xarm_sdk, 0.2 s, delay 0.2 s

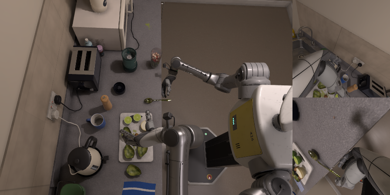R 389 -335 909, 3 100 -5, 33 -6 -94, 33, tips 14 26 134, 25 74 136, 7 76 135, -10 43 71. L 581 -3 1444, 41 -68 -60, -72 -65 25, 104, tips 9 10 133, 25 -112 135, 6 -113 135, -11 -113 131. Camera 564 184 2219, -3 -35 -94, -100 -2 4
right.set_servo_cartesian([389.4, -335.3, 909.2, -93.2, -19.2, -0.9])
right.set_gripper_position(269)
right.move_thumb(14.5, 25.7, 134.2)
right.move_index(24.7, 73.7, 135.5)
right.move_middle(7.2, 75.8, 135.3)
right.move_ring(-10.4, 43.3, 71.1)
left.set_servo_cartesian([581.3, -3.5, 1443.8, 157.7, -49.2, -30.4])
left.set_gripper_position(850)
left.move_thumb(8.8, 9.9, 133.1)
left.move_index(24.9, -112.5, 134.8)
left.move_middle(6.5, -112.5, 135.3)
left.move_ring(-11.4, -113.2, 131.3)

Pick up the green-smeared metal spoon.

right.set_servo_cartesian([388.5, -323.7, 906.5, -93.3, -19.1, 0.1])
right.set_gripper_position(297)
right.move_thumb(14.9, 26.1, 134.7)
right.move_index(27.7, 80.7, 135.6)
right.move_ring(-10.4, 43.3, 70.6)
left.set_servo_cartesian([582.9, -4.6, 1443.2, 157.6, -49.2, -30.4])
